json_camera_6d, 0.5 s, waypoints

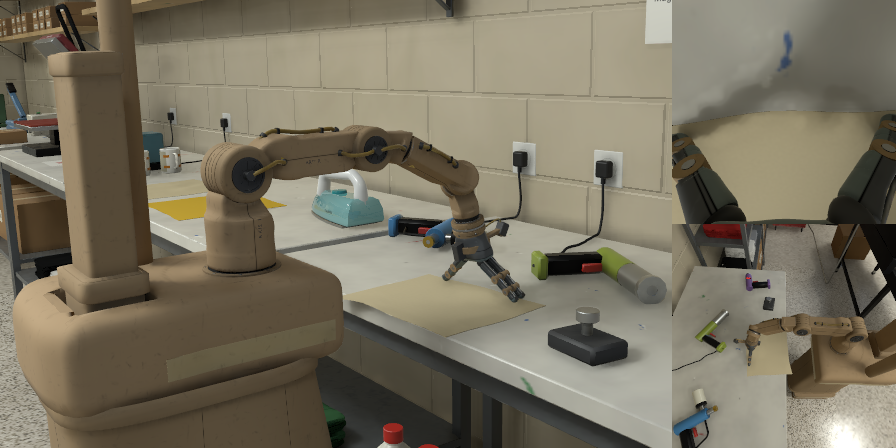R 273 130 1543, 23 92 31, 58 12 -80, 106, tips 0 -92 101, 10 89 105, -10 91 103. Camera 445, -4 -98 -20
{"arm": {"position": [0.273, 0.130, 1.543], "rotation": [0.779, -0.369, 0.507, 0.581, 0.123, -0.804], "gripper": 0.106, "thumb": [0.000, -0.092, 0.101], "index": [0.010, 0.089, 0.105], "middle": [-0.010, 0.091, 0.103]}}

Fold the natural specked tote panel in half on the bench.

{"arm": {"position": [0.271, 0.127, 1.541], "rotation": [0.779, -0.368, 0.508, 0.582, 0.121, -0.804], "gripper": 0.106, "thumb": [0.000, -0.064, 0.121], "index": [0.010, 0.068, 0.121], "middle": [-0.010, 0.070, 0.119]}}
